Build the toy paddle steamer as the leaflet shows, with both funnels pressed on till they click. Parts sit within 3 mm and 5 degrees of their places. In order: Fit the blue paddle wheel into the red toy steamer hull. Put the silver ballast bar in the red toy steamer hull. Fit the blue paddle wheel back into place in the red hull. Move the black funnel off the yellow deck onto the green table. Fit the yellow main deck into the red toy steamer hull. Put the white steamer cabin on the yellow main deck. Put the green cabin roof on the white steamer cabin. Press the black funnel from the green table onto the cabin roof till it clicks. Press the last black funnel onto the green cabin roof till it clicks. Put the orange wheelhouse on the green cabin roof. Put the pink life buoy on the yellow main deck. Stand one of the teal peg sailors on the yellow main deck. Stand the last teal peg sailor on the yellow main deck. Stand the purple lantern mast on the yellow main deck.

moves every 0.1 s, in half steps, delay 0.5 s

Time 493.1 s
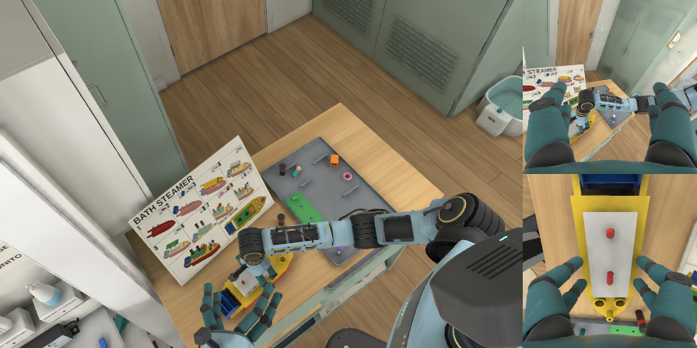C558 R477787342500600500431500573070t519457630i519543631m481543631r481457631e553731349 L477683297520518596592462488112t519566631i519434631m481434631r481566631e492716186

R557502624477508524500
R557506624478508526500
R556510623478508526500
R556512623481508527500
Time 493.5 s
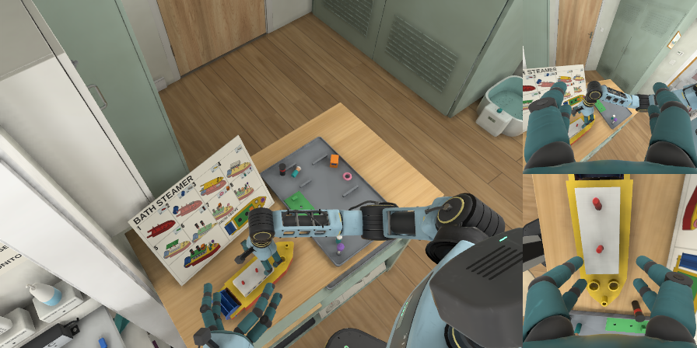C558 R481781352493600494433500574070t519457630i519543631m481543631r481457631e560733355 L476683297520518596592462488112t519566631i519434631m481434631r481566631e492716186

R555514621481508527500
R555514621481508527500
R554516616481508527500
R548516606484508525500
